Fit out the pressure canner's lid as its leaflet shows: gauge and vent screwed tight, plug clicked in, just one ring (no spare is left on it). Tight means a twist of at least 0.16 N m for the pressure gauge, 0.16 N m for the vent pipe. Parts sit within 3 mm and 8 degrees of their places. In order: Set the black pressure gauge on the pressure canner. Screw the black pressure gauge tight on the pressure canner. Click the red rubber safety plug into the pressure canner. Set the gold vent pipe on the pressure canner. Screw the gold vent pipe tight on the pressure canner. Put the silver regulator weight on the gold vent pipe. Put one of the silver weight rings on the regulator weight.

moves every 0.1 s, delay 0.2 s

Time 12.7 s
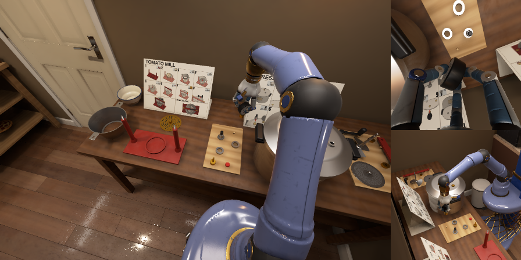C551 R555625388499600501458498591022t500476647i511511644m487511644e554550308

R509471492500481500500
R510471491500481500500
R512471490499481500500
R514472488499481500500
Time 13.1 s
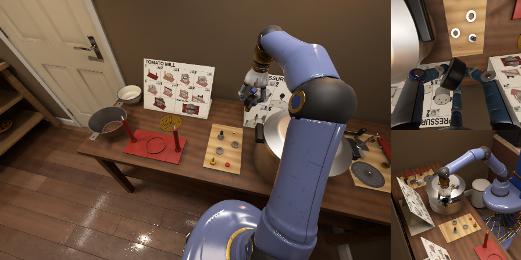C551 R559612384498600501434498575022t500476647i511511644m487511644e556547304

R516475488500482500500
R519479488500482500500
R521481487499481500500
R524483487499481500500
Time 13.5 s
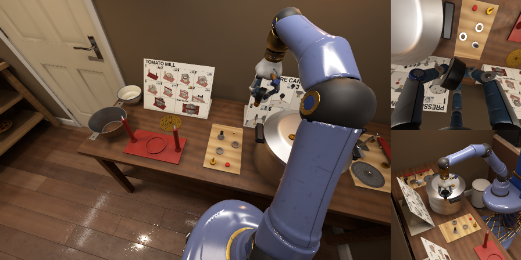C551 R566601379498600500415498553022t500476647i511511644m487511644e559545299

R525485488500481500500
R525487488500481500500
R526488488500481499500
R527490487500481499500
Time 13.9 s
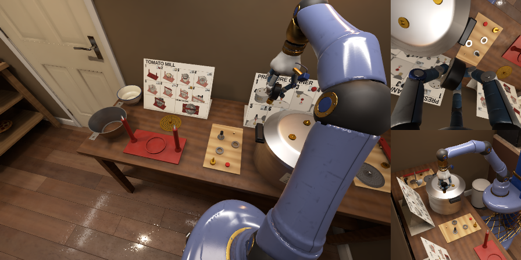C551 R577594374498600500404498526022t500476647i511511644m487511644e563543296

R528492486499482500500
R529495487499482500500
R529498489500481500500
R528499489500481500500
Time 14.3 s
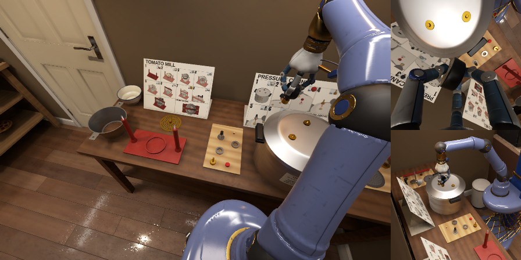C551 R589590368498600499400498498022t500476647i511511644m487511644e567543293

R527501488500481499500
R526504489500481499500
R525506490500481500500
R522508491500481500500
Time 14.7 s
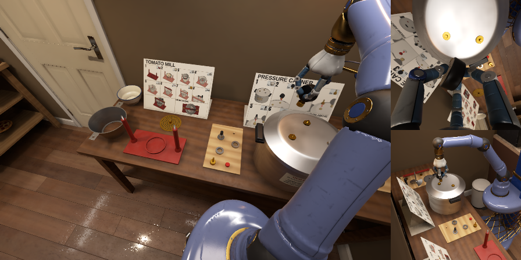C551 R602590364499600499405499470022t500476647i511511644m487511644e572544290

R518510492500482499500
R514511494500483499500
R511512496500483500500t500512496i495492497m505494497
R508512498500486500500
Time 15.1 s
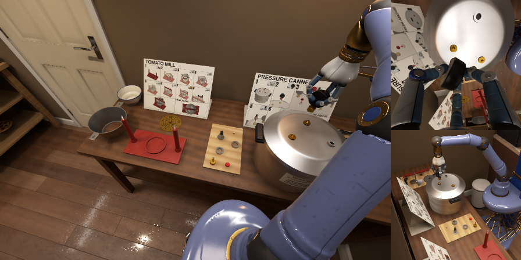C551 R611594360500600498417499444022t500476647i511511644m487511644e576544288

R504512498500490500500
R502509498500494500500
R501506498500497500500
R501504500
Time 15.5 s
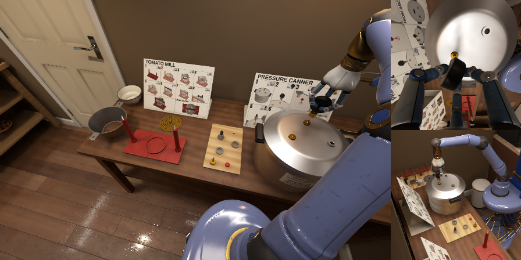C551 R614600360500600498429498429021t500476647i511511645m488511644e578544287

R500502501
hold
hold
R500501499500500499500
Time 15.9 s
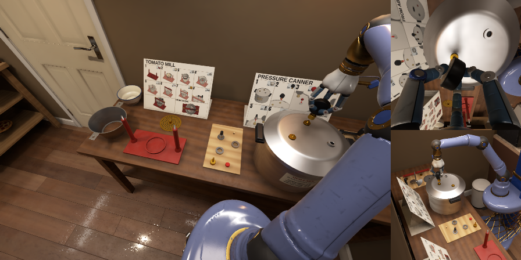C551 R614601360500600498430498428021t500476647i511511645m488511644e578544287

R500503499501499499500
R499503499502500498500
R499504498502500498500
R499504498502500498500
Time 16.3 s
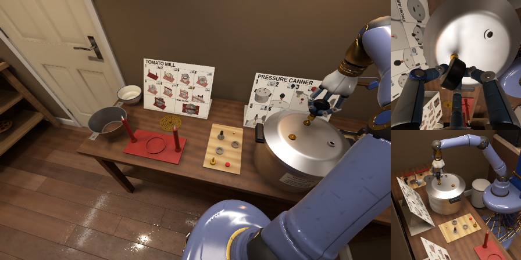C551 R614603359501600499431501428021t500476647i511511645m488511644e577543286

R500505499i495491496m503493497
R500504499501500498500
R500503499501500498500
hold
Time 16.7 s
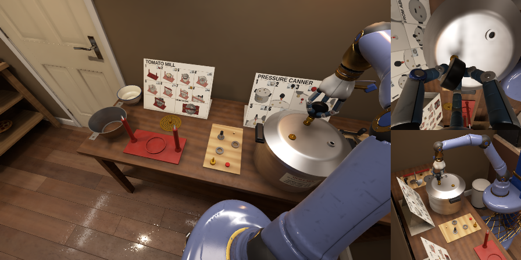C551 R614605359504600501431504428021t500476647i511511644m488511644e575542284

hold
hold
R499500501501500500500
hold
R500500501501500500500
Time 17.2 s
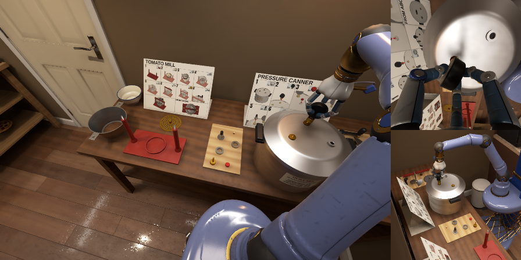C551 R614605359505600502431505428021t500476647i511511644m488510644e575541283

R500500500
R499500499
R499500499
R499501500
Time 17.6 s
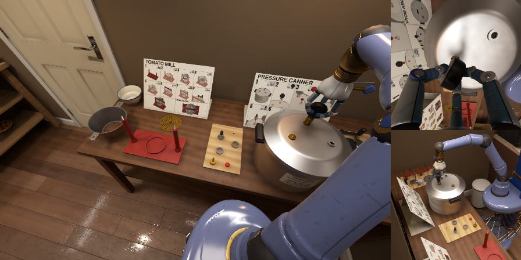C551 R614606359505600503431506428021t500476647i511511644m488510644e575541283

hold
R500501500
R500502500
R500500500
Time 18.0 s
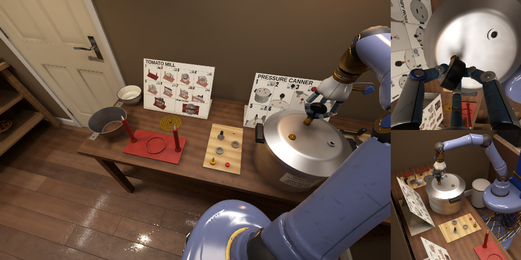C551 R614606359505600503431506428021t500476647i511511644m488510644e575541283

Ri497491496m503494498
hold
hold
hold
hold
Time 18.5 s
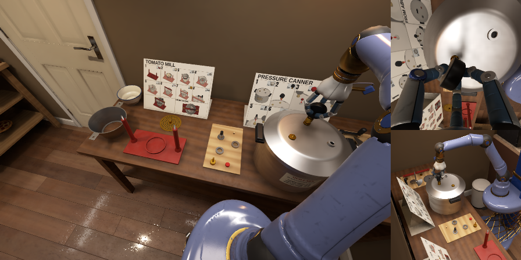C551 R614606359505600503431506428021t500476647i511510644m488510644e575541283

hold
R500500501
Rt500513494i497491497m502494498
hold
R501500499
hold
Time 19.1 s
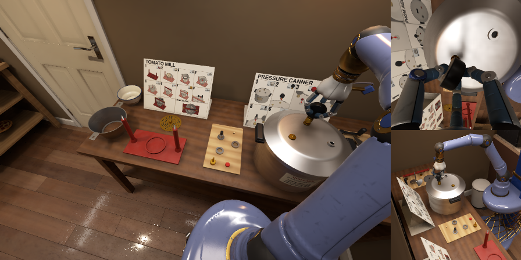C551 R614606359505600503431506428021t500476647i511511644m488510644e575541283

R500500500
hold
R500501500
hold
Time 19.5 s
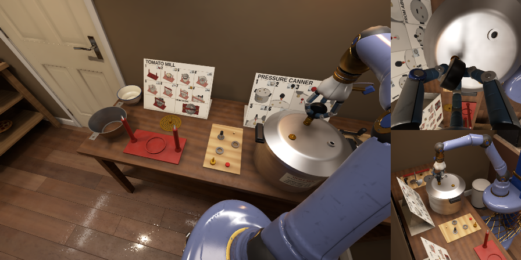C551 R614606359505600503431506428021t500476647i511511644m488511644e575541283

hold
R500500500
hold
R501501500
hold
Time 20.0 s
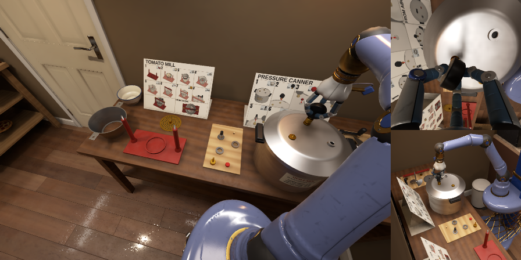C551 R614606359505600503431506428021t500476647i511510644m488511644e575541283

hold
R500500500
hold
R500501501
R500501500
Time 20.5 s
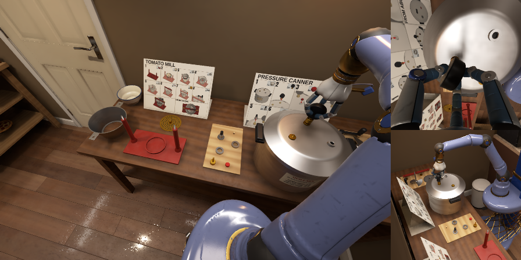C551 R614607359505600503431506428021t500476647i511510644m488511644e575541283

R500499500
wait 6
R499500501
R499501501
hold
hold
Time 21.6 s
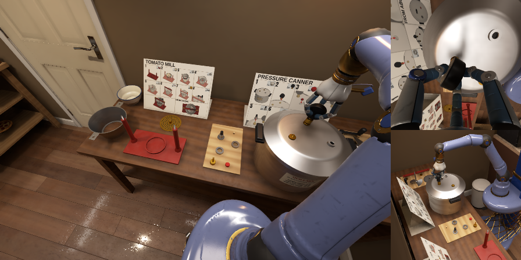C551 R614607359505600503431506428021t500476647i511511644m488511644e575541283

R500502500
hold
R499501501
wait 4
Rt500514495i497490497m501494499
R499501501500504500500
R499501501500509500500
R499501501500514500500t500512495i494493496m504494497
R499501501500518500500
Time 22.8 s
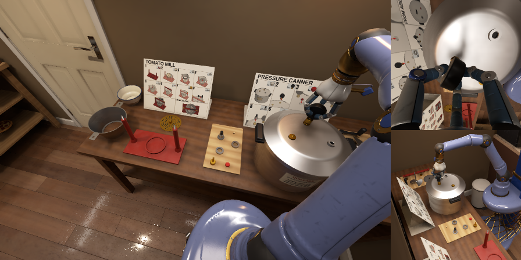C551 R614607359505600503428506431021t500476647i512510644m488511644e574541283

R499501501500519500500
R499500501500519500500
R499500501500520500500i495494497m502493498
R499501501500519500500
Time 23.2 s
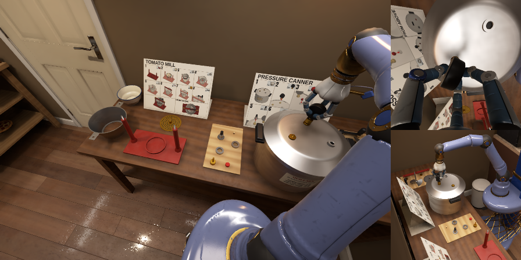C551 R613607359506600502412506452021t500476647i511510644m489511643e573541284

R499501501500519500500
R499500502500520500500
R500500501500520500500
R500501501500519501500
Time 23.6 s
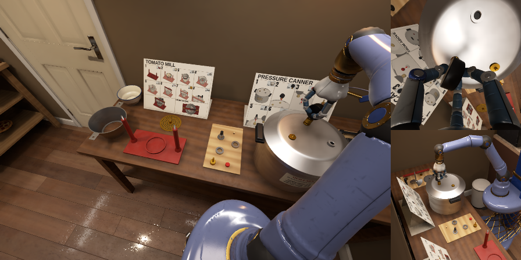C551 R613607359507600500402507480020t500476647i511510644m489511643e572542286

R500501501500519501500m501492498
R500500502500519500500
R500500501500519500500
R500501501500519500500
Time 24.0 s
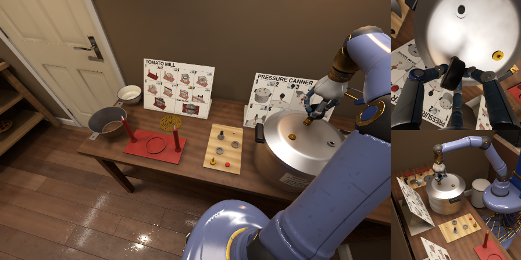C551 R613607360506600499401506513020t500476647i510510644m489511643e572542288

R500501501500519500500
R500500502500519500500
R500500502500519500500
R500501501500519500500i497493498m502492498
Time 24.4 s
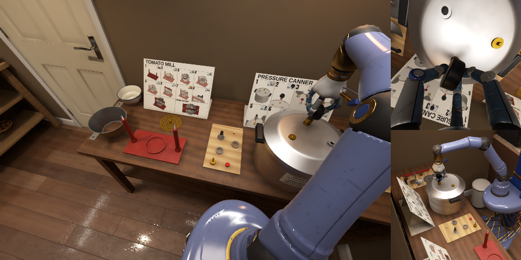C551 R612607360506600497408506538020t500475647i510510643m488511643e571543290

R501501501500519500500
R501500501500519501500
R501500501500519501500
R501501501500519500500
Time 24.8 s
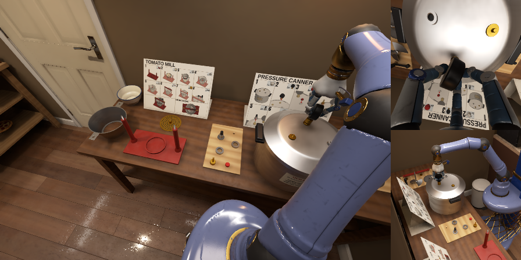C551 R612607361504600496422506563020t500475647i510510644m488510644e572544292

R501501501500520500500
R501501501500520500500
R501500501500519500500
R501500501500519500500
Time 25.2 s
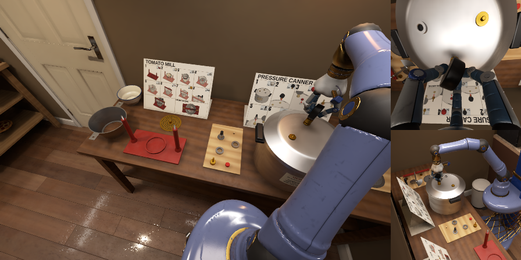C551 R612607361503600495444506583020t500475647i510510644m488510644e572546295

R501501501500519500500
R501501500500519500500
R501500500500519500500
R501500500500519500500
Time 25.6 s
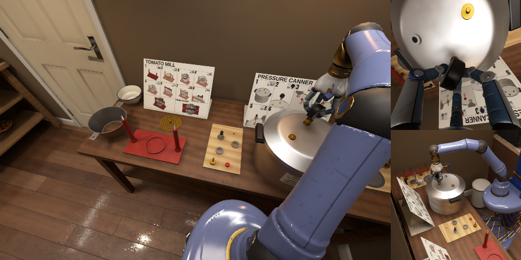C551 R612607362501600494470506595020t500475647i510510644m488510644e572547296

R501501500500519500500t500513495i498492497m502491497
R501501500500519500500
R501500500500519500500
R501500500500519500500
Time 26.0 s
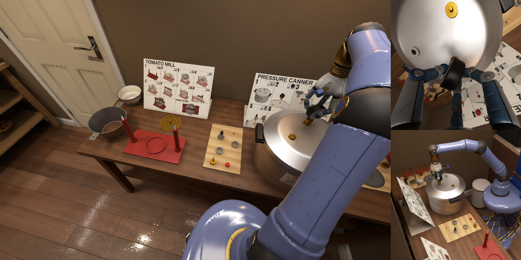C551 R612607362499600494499506600020t500475647i510510644m488510644e572548298

R501500500500519500500
R501501499500519500500
R501501499500519500500
R501500499500517500500
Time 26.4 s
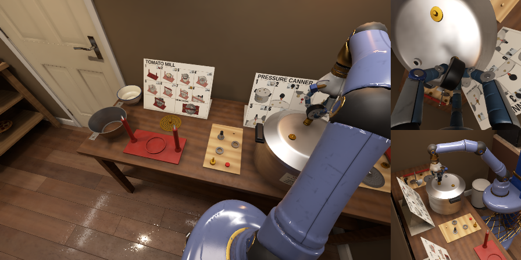C551 R613607363498600494528506596020t500475647i510510644m488510644e572548299

R500500500500510500500
hold
hold
R500500500501501500500
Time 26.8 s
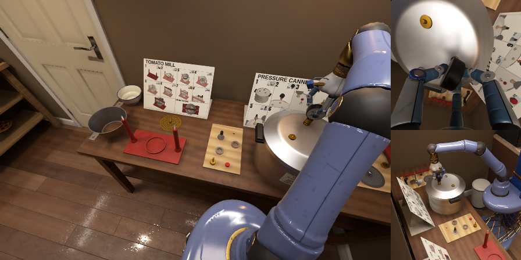C551 R613607363497600495546506588020t500475647i510510644m488510644e572549299

R500500499501505500500i499492498m501491498
R501501499500510500500
R501501499500515500500
R501500499500518500500
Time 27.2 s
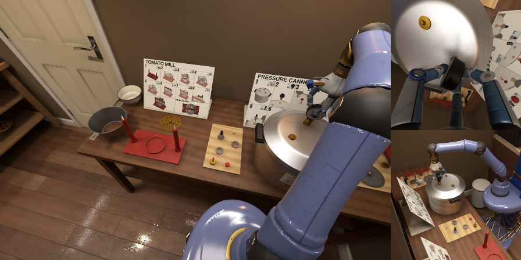C551 R613607363496600496551506586021t500475647i510510644m488510644e572549299

R501500499500519500500
R501501499500520500500
R501501499500519500500
R501500499500519500500
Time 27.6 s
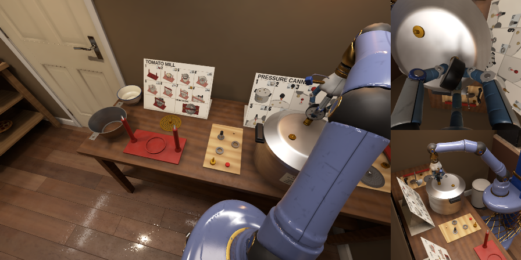C551 R614607363495600497572506569021t500475647i510510644m488510644e571549299

R501500498500519500500
R500501498500519500500
R500500498500520500500
R500500498500520500500
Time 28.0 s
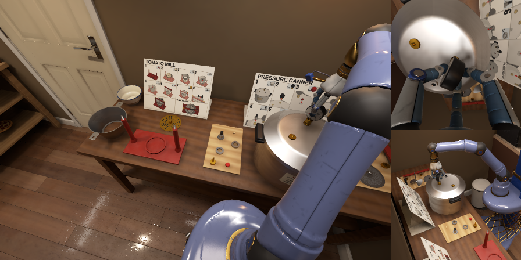C551 R614607363494600498589506546021t500475647i510510644m488510644e571548299

R500501498500519500500
R500500498500519500500
R500500498500519500500
R500500498500519500500
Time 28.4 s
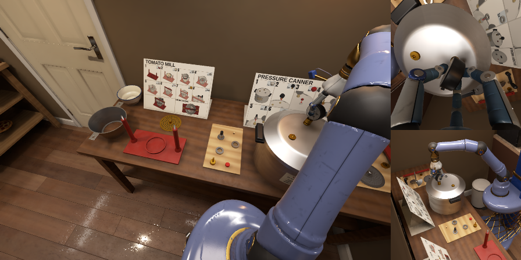C551 R615607363494600500598506518021t500475647i510510644m488510644e570547298

R500500498500519500500
R500501498500519500500
R499500498500519500500
R499500498500519500500
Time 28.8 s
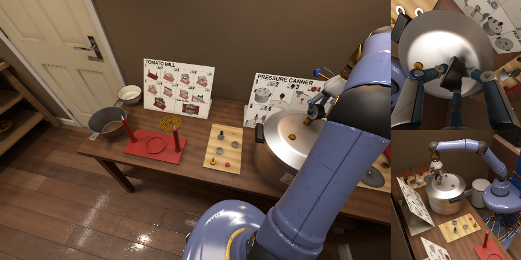C551 R615607362494600502599506489020t500475647i511510644m488510644e569546297

R499501498500519500500
R499500498500519500500
R499500498500519500500i500492498m500491498
R499500498500519500500
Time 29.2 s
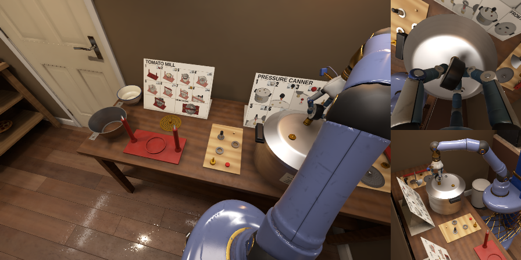C551 R616608362495600504592506461020t500475647i511510644m489510643e567545296

R499500498500519500500
R499501498500519500500
R499501499500519500500
R498500499499519500500
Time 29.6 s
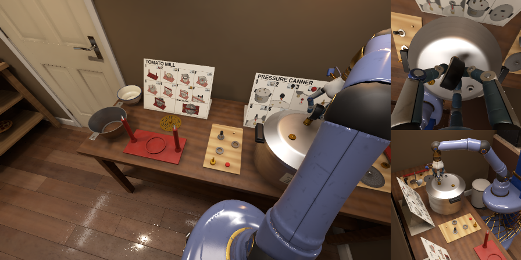C551 R616608361496600505576507436021t500475647i511509644m489510643e565544295

R498500499499519500500
R498500499500519500500
R498500499500519500500
R498500499500519499500
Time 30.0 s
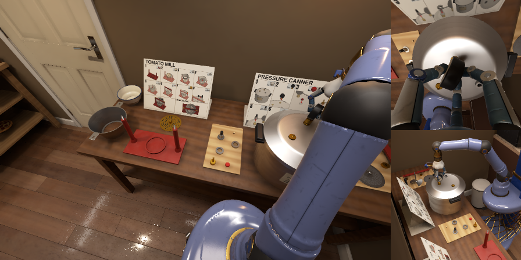C551 R616608361497600506555506416021t500475647i511509644m489510643e563543295

R498501499500519499500
R498501499500519500500
R498500500500519500500
R498500500499519500500i498494499m499491499
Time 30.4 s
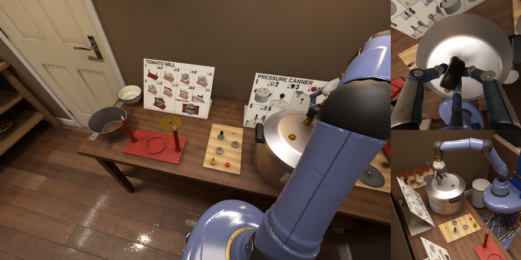C551 R616608360499600507528507404021t500475647i512509644m489510643e560542294

R498500500499519500500
R498500500500519500500
R498501500500519500500
R498501500500519500500
